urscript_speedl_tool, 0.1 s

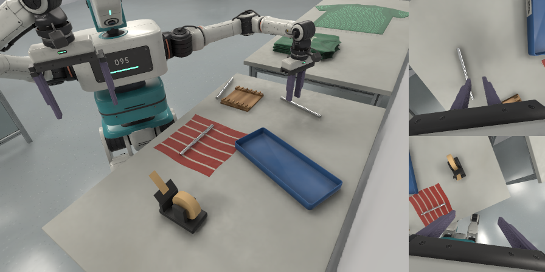R -330 354 585, 0 100 0, -94 0 -35, 128. L 314 590 945, 0 100 0, -86 0 -52, 34. Base. Camera 659, -5 63 77, 100 8 0

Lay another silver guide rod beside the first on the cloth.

speedl(in_tool([0.000, 0.000, 0.000, 0.00, 0.00, 0.00]), a=5) # right
rq_move(0) # right
speedl(in_tool([0.023, -0.097, 0.050, 0.02, -0.01, -0.26]), a=5) # left
rq_move(193) # left
set_base([0.000, 0.000, 0.00])
